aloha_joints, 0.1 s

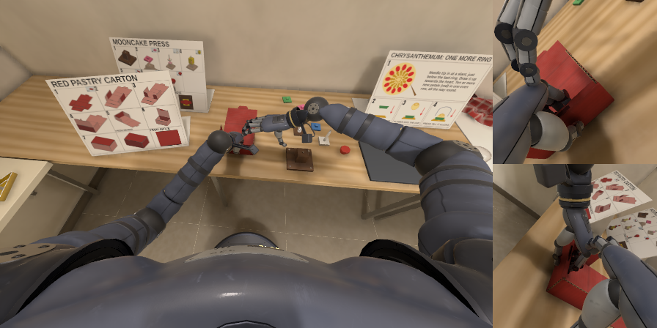R joints 62 43 -79 93 106 -44 -50, 516 -66 95, 3 22 -97, 13 97 22, 96, tips 15 -37 107, 20 131 106, 4 131 108, -13 131 105, -31 125 83. L joints 21 12 -39 105 6 -79 28, 513 38 28, 1 -1 -100, -97 25 -1, 3, tips 17 -47 121, 21 -67 125, 4 -64 124, -12 -62 121, -28 -65 109. Torso joints 721. Base. Camera 116 0 615, 50 0 -87, 0 -100 0
[0.361, 0.209, -0.684, 1.826, 0.105, -1.379, 0.492, 0.03, 0.017, -0.047, 0.121, 0.021, -0.067, 0.125, 0.004, -0.064, 0.124, -0.012, -0.062, 0.121, -0.028, -0.065, 0.109, 1.090, 0.744, -1.380, 1.626, 1.846, -0.769, -0.869, 1.00, 0.015, -0.037, 0.107, 0.020, 0.131, 0.106, 0.004, 0.131, 0.108, -0.013, 0.131, 0.105, -0.031, 0.125, 0.083, 0.721, 0.000, 0.000, 0.000]

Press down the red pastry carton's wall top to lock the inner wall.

[0.365, 0.206, -0.685, 1.821, 0.105, -1.385, 0.492, 0.00, 0.020, -0.068, 0.109, 0.020, -0.049, 0.119, 0.005, -0.055, 0.120, -0.012, -0.058, 0.120, -0.028, -0.065, 0.109, 1.087, 0.737, -1.381, 1.614, 1.849, -0.782, -0.890, 1.00, 0.015, -0.030, 0.113, 0.022, 0.120, 0.114, 0.004, 0.122, 0.115, -0.013, 0.122, 0.113, -0.029, 0.118, 0.091, 0.721, 0.000, 0.000, 0.000]
